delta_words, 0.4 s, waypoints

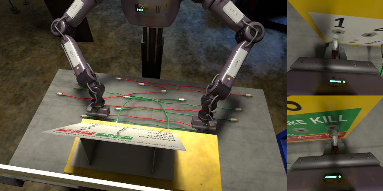R -255 890 382, -8 83 -55, -99 0 14, 16. L 276 890 307, -8 83 -55, -99 0 14, 16. Base. Camera 956, -1 84 54, 100 1 0

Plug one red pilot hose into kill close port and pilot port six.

R right 1 tipaway 0 open 11 L right 1 tipaway 0 open 11 B500500500
